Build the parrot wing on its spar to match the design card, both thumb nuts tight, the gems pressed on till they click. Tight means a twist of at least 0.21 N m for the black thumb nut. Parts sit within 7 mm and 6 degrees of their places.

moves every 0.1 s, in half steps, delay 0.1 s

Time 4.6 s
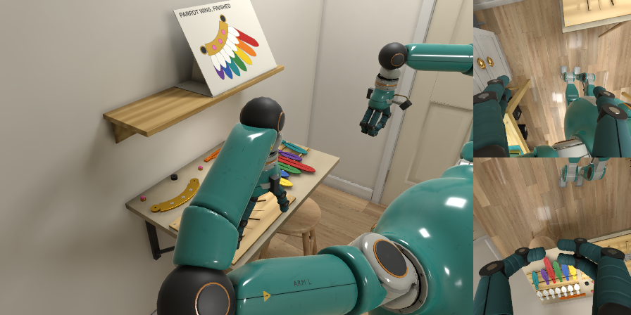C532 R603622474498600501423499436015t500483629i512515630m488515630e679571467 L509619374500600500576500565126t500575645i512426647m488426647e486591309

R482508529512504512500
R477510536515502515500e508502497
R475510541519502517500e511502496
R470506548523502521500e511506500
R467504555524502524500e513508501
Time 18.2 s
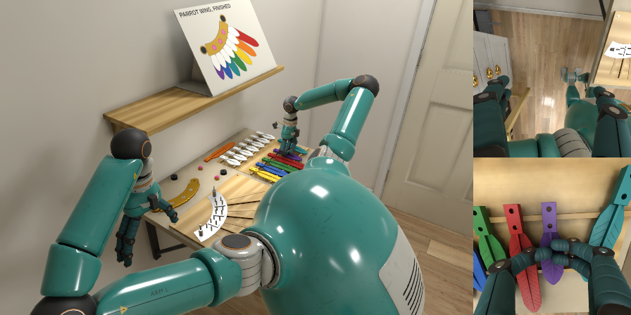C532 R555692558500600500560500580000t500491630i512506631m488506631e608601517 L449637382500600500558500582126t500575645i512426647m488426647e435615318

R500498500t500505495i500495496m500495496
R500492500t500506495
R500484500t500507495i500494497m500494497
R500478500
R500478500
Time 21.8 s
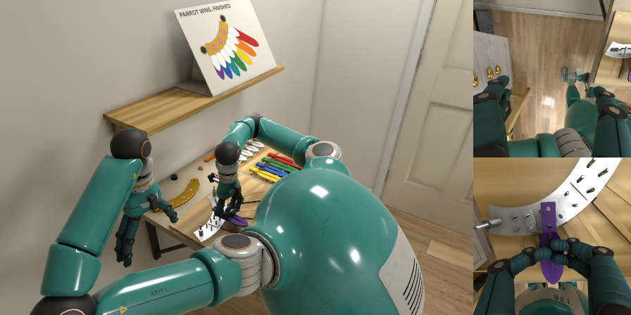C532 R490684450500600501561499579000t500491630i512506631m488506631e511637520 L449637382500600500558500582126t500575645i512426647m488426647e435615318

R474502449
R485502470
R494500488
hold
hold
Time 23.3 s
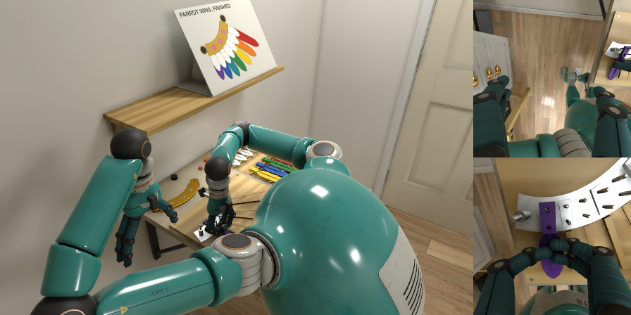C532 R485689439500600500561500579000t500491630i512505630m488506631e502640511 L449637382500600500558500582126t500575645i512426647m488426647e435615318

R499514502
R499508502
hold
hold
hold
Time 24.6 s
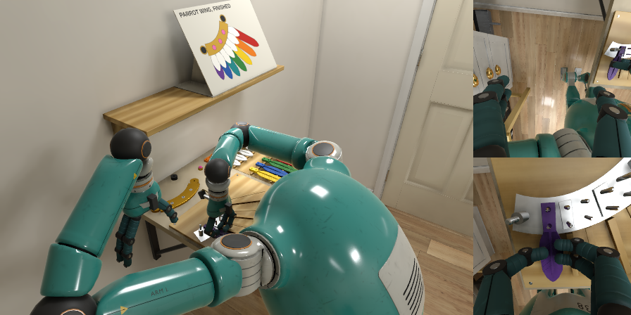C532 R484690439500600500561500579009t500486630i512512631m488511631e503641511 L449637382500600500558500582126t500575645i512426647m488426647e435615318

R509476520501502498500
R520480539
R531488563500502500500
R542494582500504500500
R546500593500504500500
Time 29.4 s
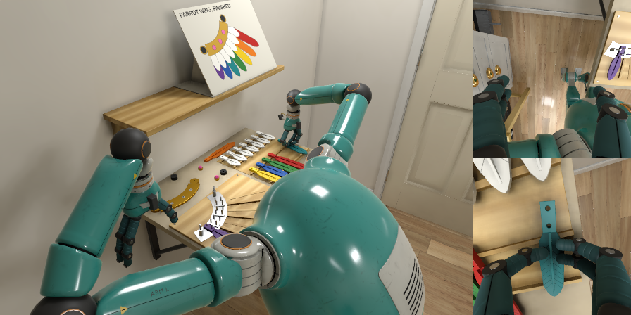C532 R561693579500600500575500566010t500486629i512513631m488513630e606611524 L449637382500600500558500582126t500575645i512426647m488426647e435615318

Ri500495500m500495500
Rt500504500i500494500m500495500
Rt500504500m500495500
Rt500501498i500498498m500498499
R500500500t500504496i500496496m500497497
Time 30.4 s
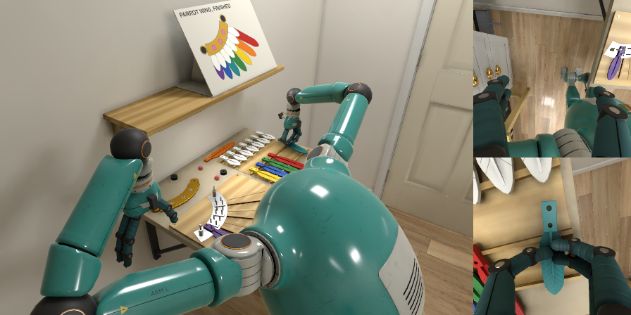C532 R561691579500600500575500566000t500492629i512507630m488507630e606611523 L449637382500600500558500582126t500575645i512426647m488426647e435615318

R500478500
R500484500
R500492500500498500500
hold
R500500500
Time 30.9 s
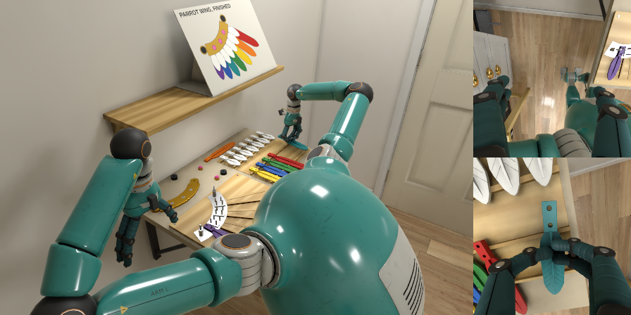C532 R561687579500600500575500566000t500492629i512507631m488507630e607610523 L449637382500600500558500582126t500575645i512426647m488426647e435615318

hold
R500500497
R494500488
R486498476500498500500
R473498453500494500500e512496489
R461498430500492500500e514492486
R452496416499490502500e513492487
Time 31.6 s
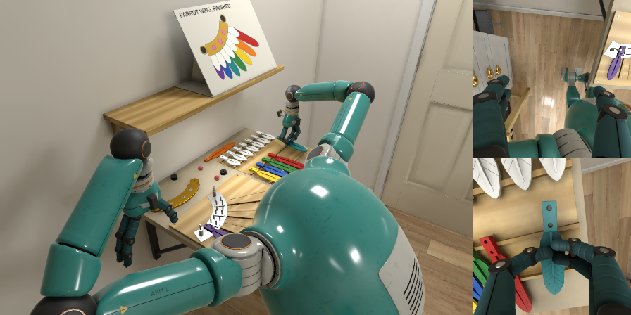C532 R559687575500600501574500567000t500492629i512507631m488507630e608609521 L449637382500600500558500582126t500575645i512426647m488426647e435615318

R447496406497488500500
R446498404498488499500
R445498402498488499500
R445496402499490502500
R445498402499490502500
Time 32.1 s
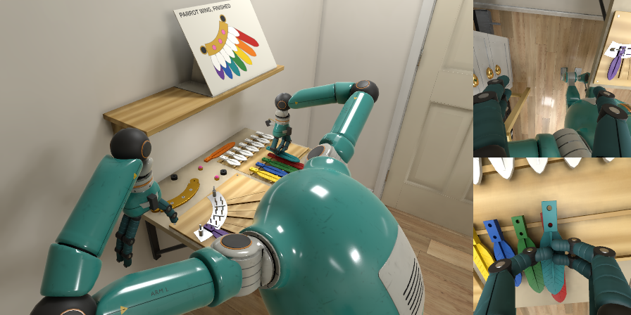C532 R544686549501600501566499575000t500492629i512507631m488507630e610607519 L449637382500600500558500582126t500575645i512426647m488426647e435615318

R446498404497488500500
R446498404497488500500
R446496404497488500500
R446496404497488500500
R446498404498488499500
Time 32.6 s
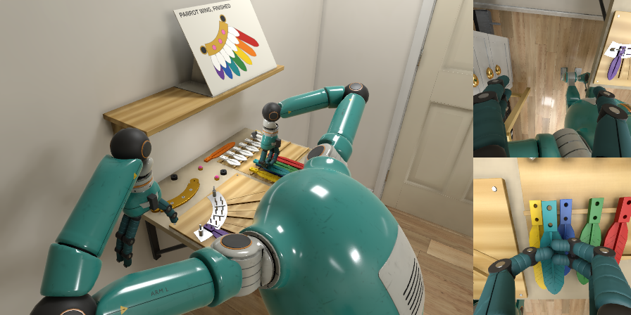C532 R531685526500600501559499581000t500492629i512507631m488507630e603612526 L449637382500600500558500582126t500575645i512426647m488426647e435615318

R445498402498488499500e408560555
R445498402498488499500e389562550
R448496402498488499500e373556537
R448498402498490499500e360552524
R446498404500490500500e354544509
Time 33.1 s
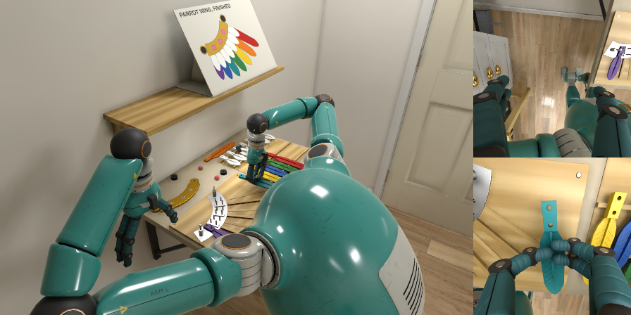C532 R514684497500600500548500588000t500492629i512507631m488507630e576628539 L449637382500600500558500582126t500575645i512426647m488426647e435615318

R449498403497488500500
R450498402497488500500
R452500403498488499500
R455500403500488500500
R460500409500490500500
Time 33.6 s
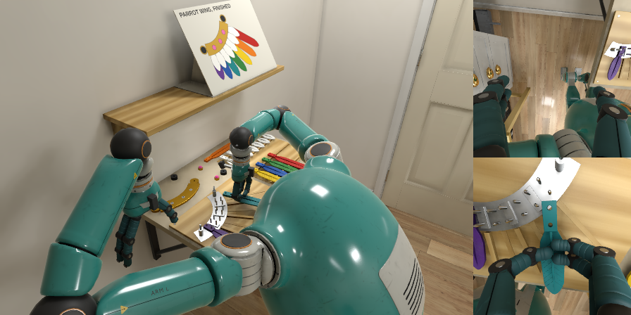C532 R500684471500600500539500592000t500492629i512507631m488507630e537638535 L449637382500600500558500582126t500575645i512426647m488426647e435614318

R465502421500492500500
R476502447500494500500
R485502470499496502500
R493500487
hold
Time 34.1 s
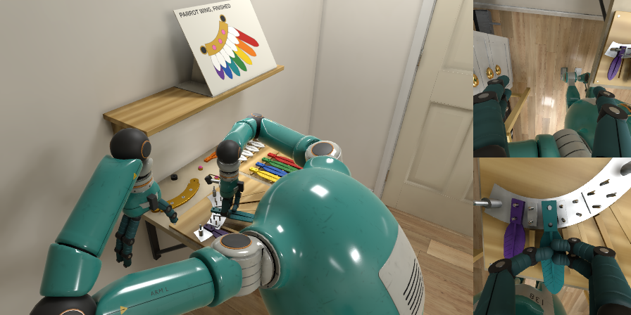C532 R492684454500600501532499595000t500492629i512507631m488507630e515639523 L449637382500600500558500582126t500575645i512426647m488426647e435614318

hold
hold
R503504500
R503506500
R501510498e500500500
R501514498e500502500
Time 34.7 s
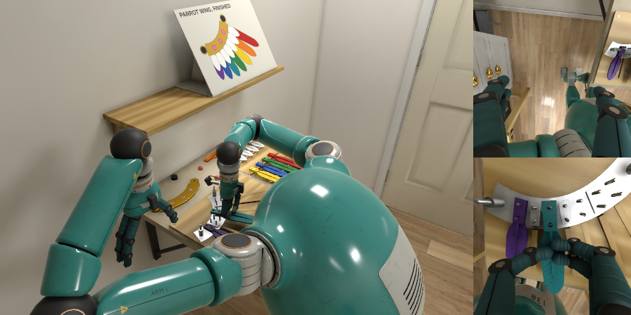C532 R492685453499600500532500595000t500492629i512507631m488507630e515640523 L449637382500600500558500582126t500575645i512426647m488426647e435614318

R502516501
R502516501
R500520500
R500522500
R500518500
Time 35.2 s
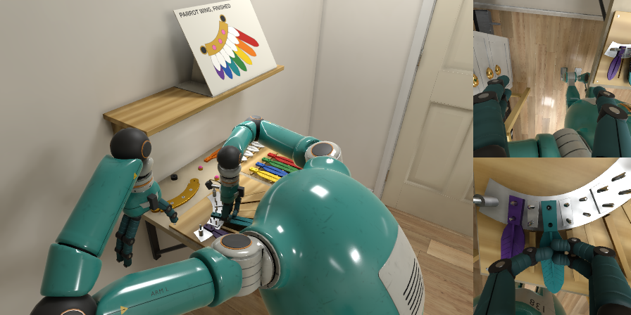C532 R492689453499600500532500595000t500492629i512507631m488507630e515642523 L449637382500600500558500582126t500575645i512426647m488426647e435615318

R500512500
R500508500
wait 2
R500500500t500505497i500496499m500496498
R500498500t500502499i500499500m500499500
Rt500499500i500501500m500501500
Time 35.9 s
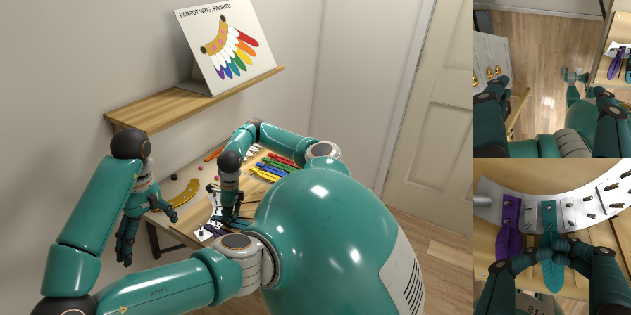C532 R492692453499600500532500595000t500492630i512507631m488507630e515644523 L449637382500600500558500582126t500575645i512426647m488426647e435615318

Rt500498500i500502500m500502500
R499496502t500496500i500504500m500504500
R502492504t500495500i500506500m500505500
R509490517500502500500t500496500
R518488535500504500500i500503500
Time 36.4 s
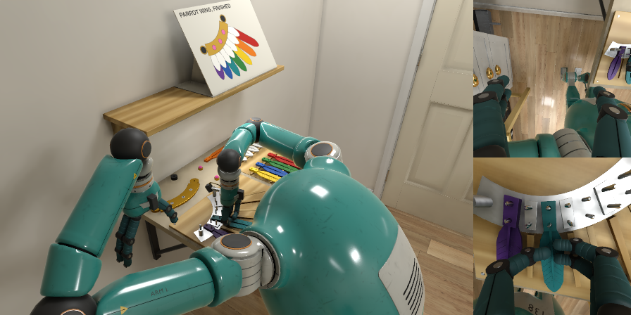C532 R492691453500600500532500595005t500488630i512510631m488510631e516643524 L449637382500600500558500582126t500575645i512426647m488426647e435615318

R529490559500508500500
R539492580500510500500m500501500
R545496592500512500500
R546498596500514500500e635476549
R547498599500514500500e643468535
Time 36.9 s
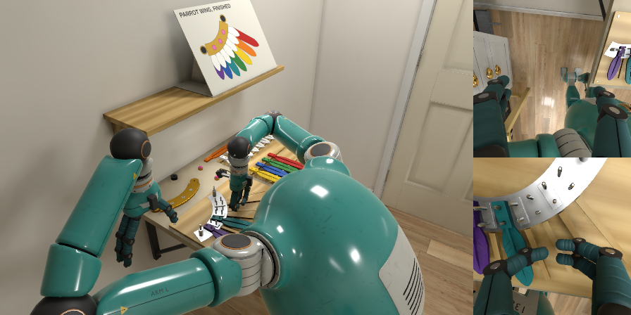C532 R501689470499600500539500592010t500486630i512513631m488513631e537641535 L449637382500600500558500582126t500575645i512426647m488426647e435615318

R547496599501514498500e648460523
R547496601501512498500e644458505 Le499500502
R545498600502512501500e641452490
R547500599502514501500
R547496599502514501500
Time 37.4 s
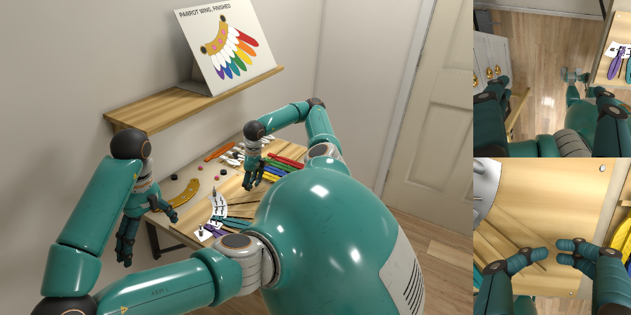C532 R514688497500600500550500586010t500486630i512513631m488513631e576630539 L449637382500600500558500582126t500575645i512426647m488426647e435615318

R543496593500512500500
R538496581500512500500
R527498560
R519500538503506500500
R509500517
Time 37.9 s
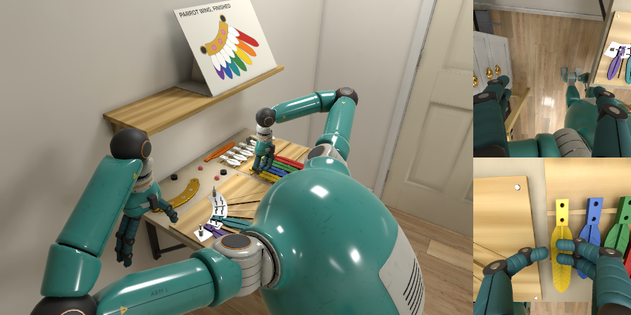C532 R525687519500600499559501581010t500486630i512513631m488513631e598617530 L449637382500600500558500582126t500575645i512426647m488426647e435615318

hold
hold
hold
R500506500
R503514500
R504524501
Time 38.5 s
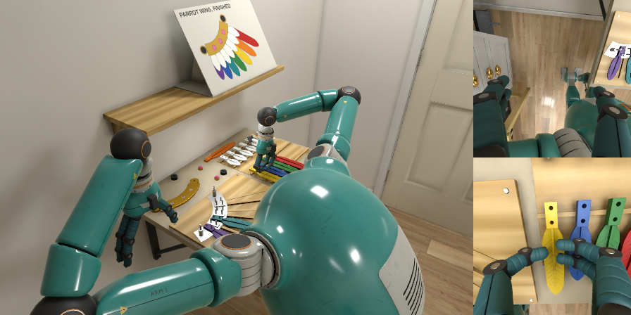C532 R526688521500600500560500580010t500486630i512513631m488513631e599616529 L449637382500600500558500582126t500575645i512426647m488426647e435615318

R503528502
R502522501
R500514500
R500506500
hold
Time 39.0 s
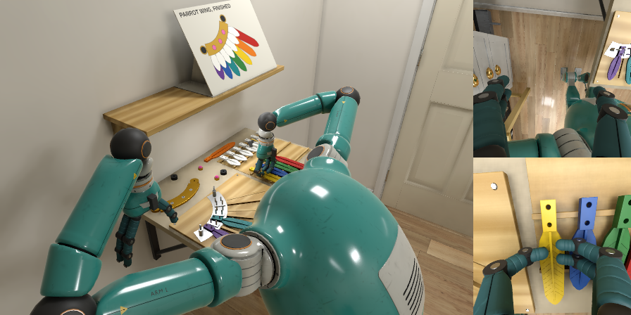C532 R527693522500600501560499580010t500486629i512513631m488513630e599617530 L449637382500600500558500582126t500575645i512426647m488426647e435615318

hold
R500498500t500505500i500495500m500496501
R500494500
Ri500495500m500495500
Rt500504500i500495500m500495500
Rt500504500i500495500m500495500
Rt500501500i500499500m500499500
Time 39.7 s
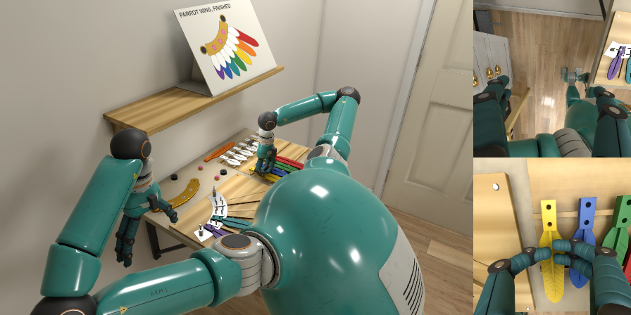C532 R527692522500600501560500580000t500491629i512508631m488508631e599616530 L449637382500600500558500582126t500575645i512426647m488426647e435615318

Rt500501498i500498498m500498498
R500500500t500504496i500496497m500496497
R500498500t500506495i500495496m500495496
R500492500i500495497m500495497
R500484500t500507496i500494497
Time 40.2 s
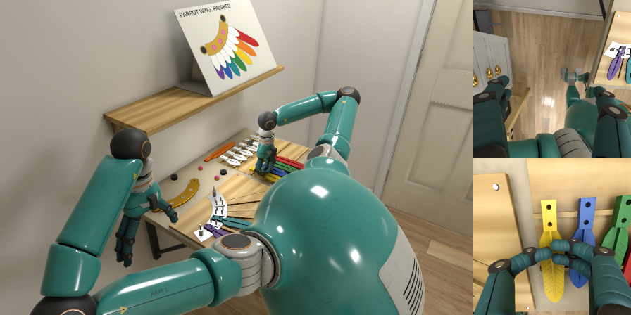C532 R527692522500600500560500580000t500491629i512507631m488507630e599616529 L449637382500600500558500582126t500575645i512426647m488426647e435615318

R501478498
R501478498
R500484500
R499492502
R500496500
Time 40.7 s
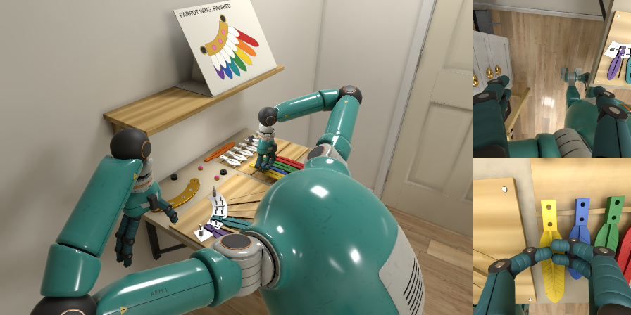C532 R527687521500600501560500580000t500492630i512507631m488507631e600615529 L449637382500600500558500582126t500575645i512426647m488426647e435615318

hold
hold
R493500489500496500500
R484500475500490500500
R470496451500482500500
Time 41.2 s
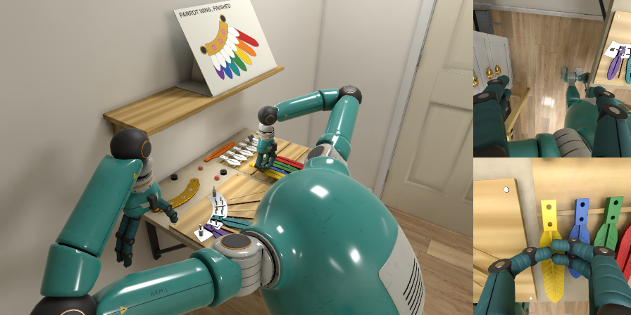C532 R526687521500600501560500580000t500492630i512507631m488507631e599616529 L449637382500600500558500582126t500575645i512426647m488426647e435615318

R461494430498476499500
R451494417498470499500e411550541
R445492408500466500500e389554540
R444490404500466500500e368556531
R444492404498466499500e357552516
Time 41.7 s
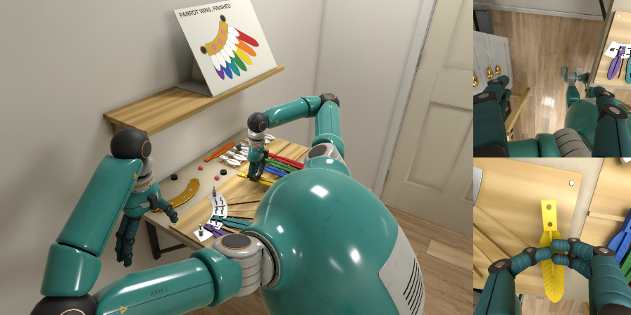C532 R515685502500600500539500592000t500492630i512507631m488507631e580627538 L449637382500600500558500582126t500575645i512426647m488426647e435615318

R444494404500466500500e352538500
R444496407500466500500
R450498415500470500500
R457500425498474499500
R468500447500480500500
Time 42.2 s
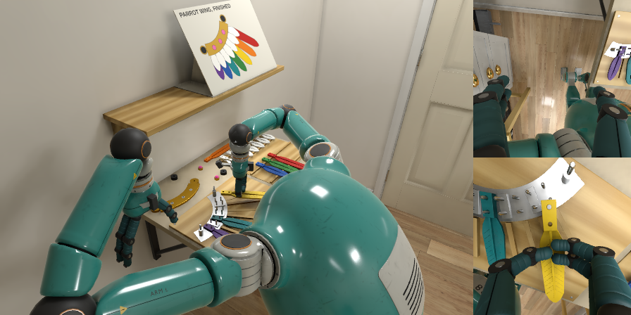C532 R500684478500600501509499600000t500492630i512507631m488507631e542637537 L449637382500600500558500582126t500575645i512426647m488426647e435615318

R481502469499488502500
R491502485
hold
R500500500500500500500
hold
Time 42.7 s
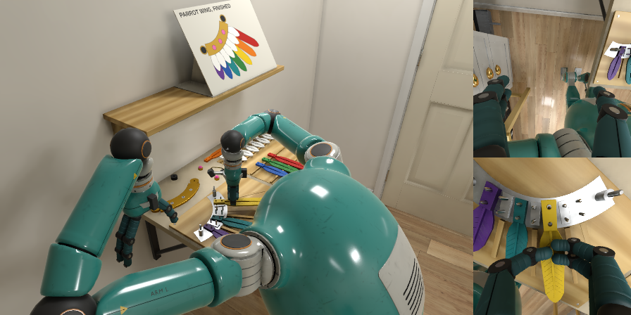C532 R495684470500600500499500600000t500492630i512507631m488507631e531639533 L449637382500600500558500582126t500575645i512426647m488426647e435615318

hold
R500502500
R503506500
R503510500
R503514500
R500516500
R500518500
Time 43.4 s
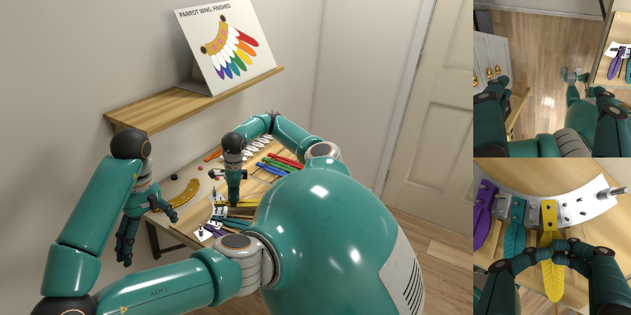C532 R495686469500600500499500600000t500492630i512507631m488507631e532641533 L449637382500600500558500582126t500575645i512426647m488426647e435615318

R500520500
R500522500
R500518500
R500512500
R500506500
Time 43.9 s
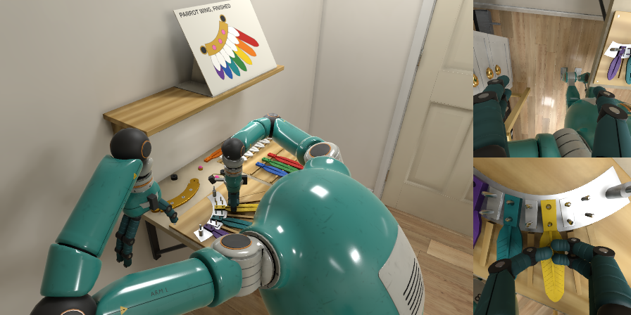C532 R495691469500600500499500600000t500492630i512507631m488507631e532644533 L449637382500600500558500582126t500575645i512426647m488426647e435615318

hold
hold
Rt500505496i500495497m500496498
Rt500502499i500498499m500499500
R500498500t500499500i500501500m500501500
Rt500498500i500502500m500502500
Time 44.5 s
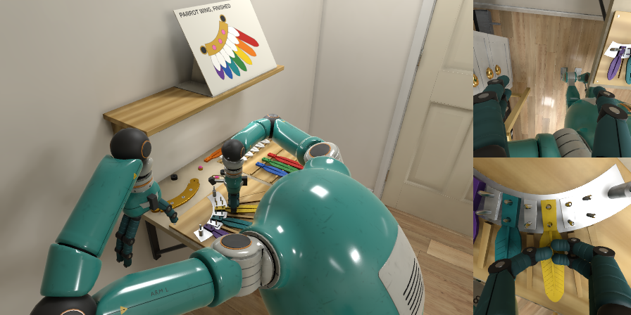C532 R495692469500600500499500600000t500492630i512507631m488507631e532644533 L449637382500600500558500582126t500575645i512426647m488426647e435615318

R502496501t500496500i500504500m500504500
R502492504t500495500i500506500m500506500
R509488515500502500500
R519488528500506500500
R531490548500512500500e570478528
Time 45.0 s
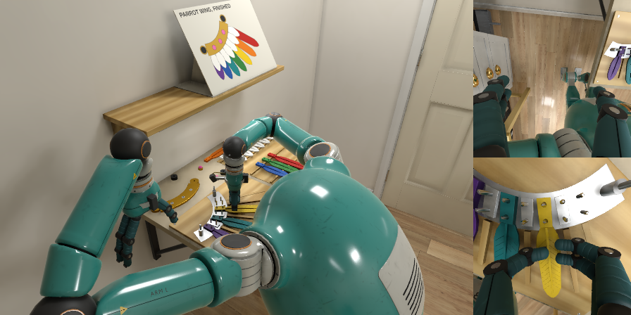C532 R497690472500600500501500600009t500486630i512512631m488512631e534643534 L449637382500600500558500582126t500575645i512426647m488426647e435615318

R542492566500516500500e599472530
R552494582500518500500e625470526
R555498588500520500500e640462517
R557500589500522500500
R559498590500522500500
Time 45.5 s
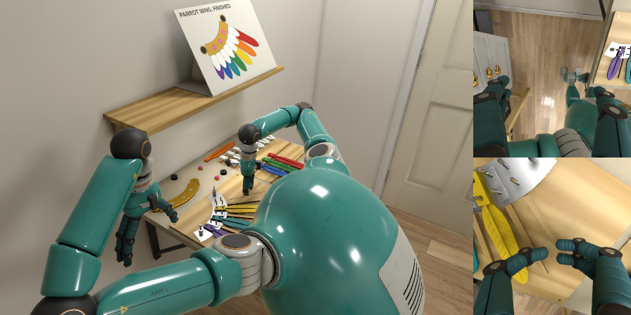C532 R508688489500600500515500599010t500486630i512513631m488513631e562636541 L449637382500600500558500582126t500575645i512426647m488426647e435615318

R559498590500520500500
R557498592502520501500
R557498592502522501500
R557496592501522498500
R556498590501520498500
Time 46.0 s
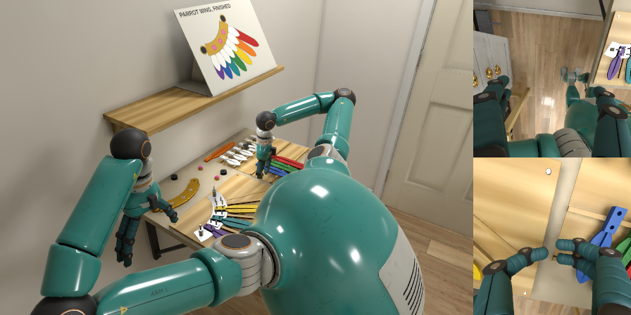C532 R524688513499600500534500594010t500486630i512513631m488513631e596619532 L449637382500600500558500582126t500575645i512426647m488426647e435615318

R557498592502520501500
R557498592502522501500e542464457
R559498590500522500500e531478468
R554498584500520500500
R548498571501516498500
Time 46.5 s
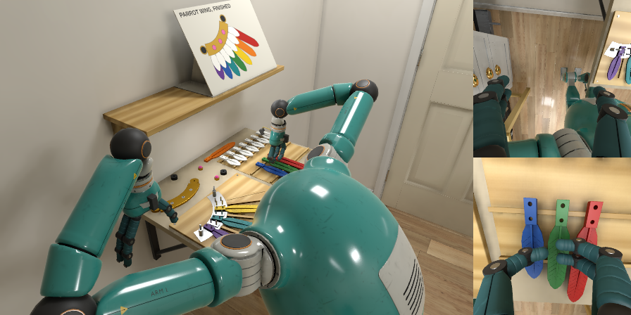C532 R541687539499600499553501585010t500486630i512513631m488513631e609607519 L449637382500600500558500582126t500575645i512426647m488426647e435615318

R533500552501512498500
R519500533503508500500
R509500515
hold
hold
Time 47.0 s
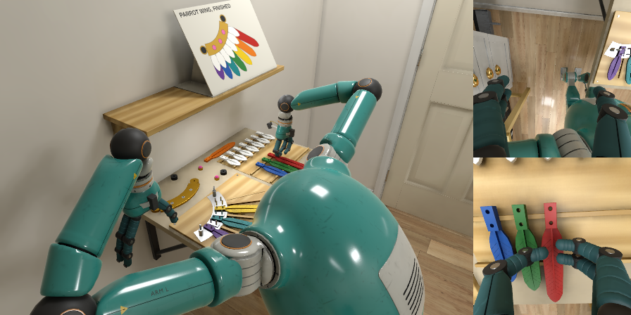C532 R548687549500600500560500580010t500486630i512513631m488513631e611605517 L449637382500600500558500582126t500575645i512426647m488426647e435615318

hold
R503508500
R504516498
R504522498
R504526498
R503522500
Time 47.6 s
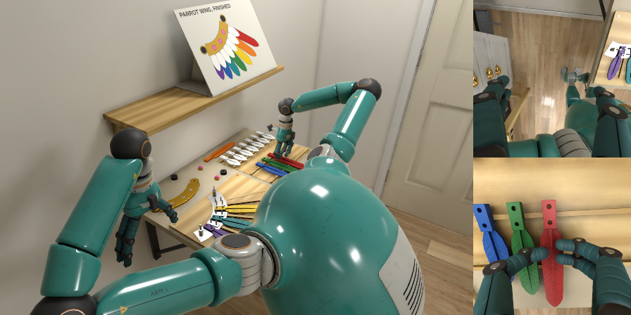C532 R548690549500600501560500580010t500486630i512513631m488513631e611605517 L449637382500600500558500582126t500575645i512426647m488426647e435615318

R500516500
hold
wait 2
R500500500t500505500i500495500m500496501
R500496500
R498494499t500505500i500495500m500495500
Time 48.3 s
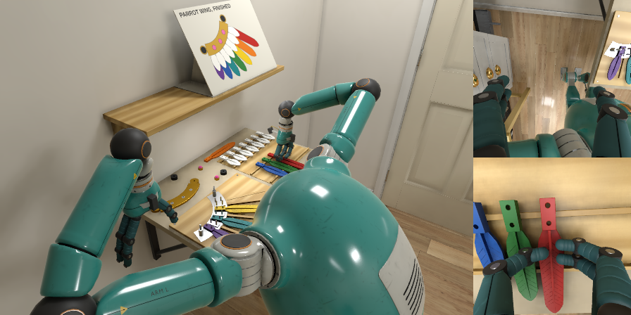C532 R549693549500600501560500580008t500487629i512512631m488513630e610605517 L449637382500600500558500582126t500575645i512426647m488426647e435615318

Rt500499500i500495500m500495500
Ri500495500m500495500
Rt500501499i500498499m500498499
Rt500506498i500497498m500497498
Rt500509496i500496497m500496497
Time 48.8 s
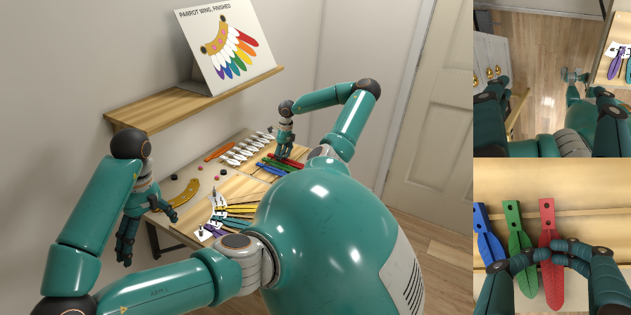C532 R549692549500600501560500580000t500489629i512505631m488506631e610605517 L449637382500600500558500582126t500575645i512426647m488426647e435615318

R500498500
R502494501i500494496m500495497
R500484500
R500478500
R500478500
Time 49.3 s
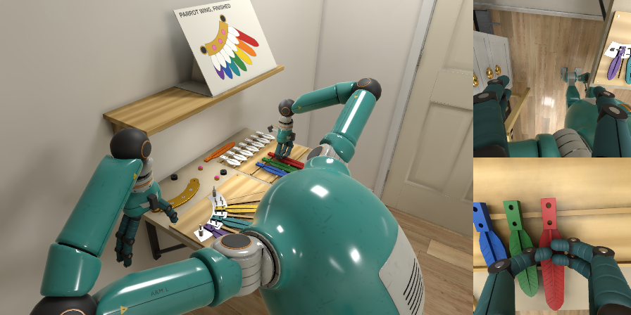C532 R549691549500600501560500580000t500491630i512506631m488506631e611604517 L449637382500600500558500582126t500575645i512426647m488426647e435615318

R500482500
R500490500
hold
hold
R492500491500496500500
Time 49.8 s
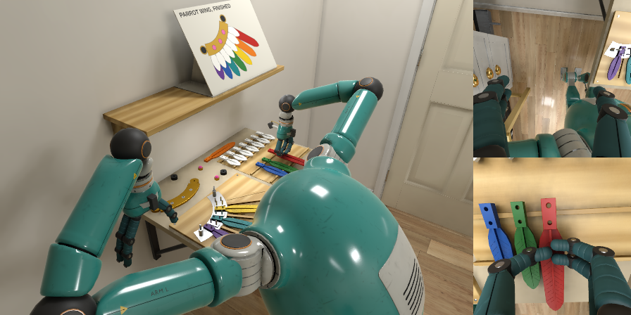C532 R549687549500600501560500580000t500491630i512506631m488506631e611604516 L449637382500600500558500582126t500575645i512426647m488426647e435615318

R480496477500490500500
R464492459498482499500
R449490442498474499500e488520521
R438490427500468500500e481530531
R431488420500466500500
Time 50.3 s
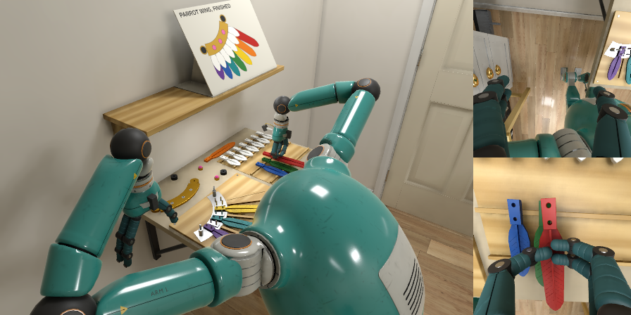C532 R543686543500600500552500586000t500491630i512506631m488506631e610606518 L449637382500600500558500582126t500575645i512426647m488426647e435615318

R429486415500464500500
R429486415498464499500
R428486417498464499500
R428488417500462500500
R429488415500462500500
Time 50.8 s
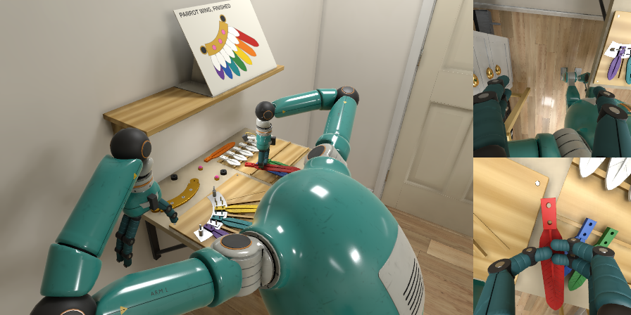C532 R522682519500600501518499598000t500491630i512506631m488506631e596618532 L449637382500600500558500582126t500575645i512426647m488426647e435615318

R431486417498464499500e378556538
R430486418498464499500e369544523
R430490418500464500500e369534511
R435500425500468500500e376536498
R443510434499472502500e396530489
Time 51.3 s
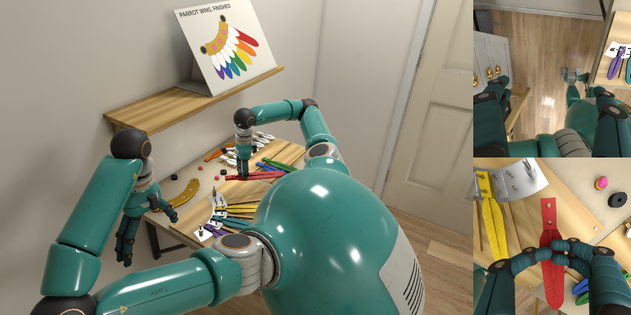C532 R503679497500600501484499599000t500491630i512506631m488506631e562633540 L449637382500600500558500582126t500575645i512426647m488426647e435614318

R459520452499478502500
R475526470500486500500
R488522486
R495514496
R500506500499500502500
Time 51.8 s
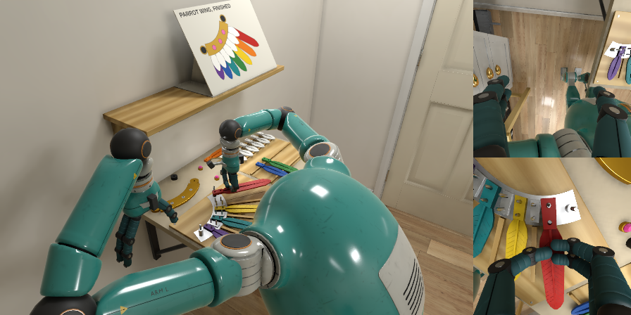C532 R493683486500600501467500595000t500491630i512506631m488506631e544639538 L449637382500600500558500582126t500575645i512426647m488426647e435615318

R502502501
hold
hold
R500504500
R501506498
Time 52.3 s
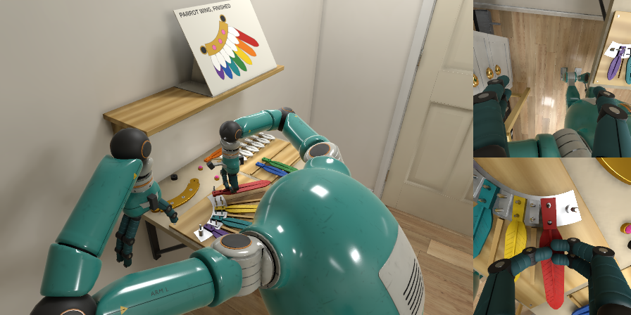C532 R493684486500600500467500595000t500491630i512506631m488506631e545640538 L449637382500600500558500582126t500575645i512426647m488426647e435615318

R501510498
R500514497500498500500
R500516500
R500518500
R500520500
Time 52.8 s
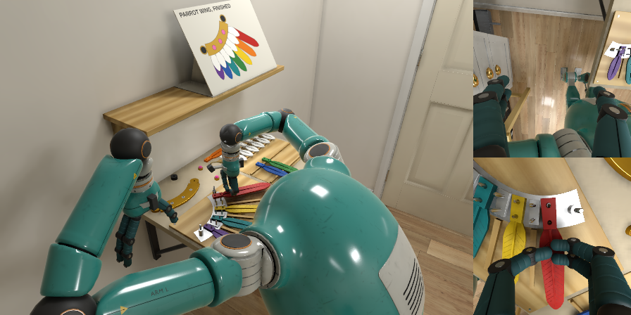C532 R493687486500600500467500594000t500491630i512506631m488506631e545641538 L449637382500600500558500582126t500575645i512426647m488426647e435615318

R500522500
R500518500
R500512500
R500506500
hold
